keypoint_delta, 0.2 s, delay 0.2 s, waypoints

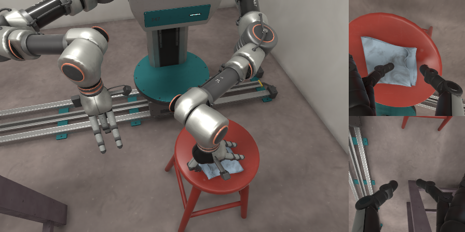R -210 562 390, -1 100 0, 34 0 -94, 35, tips 0 -27 145, 23 103 129, 0 25 147, -23 103 129. L 108 650 289, 14 99 4, -93 14 -34, 49, tips 0 34 145, 23 -100 131, 0 -33 147, -23 -100 131. Base. Camera 1135, 0 81 59, 100 0 0

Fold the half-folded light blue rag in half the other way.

R500500500499500504502500496t500500500i500500500m500500500r500500500 L504451504493500497501500501t500500500i500498498m500500500r500498498 B500499500
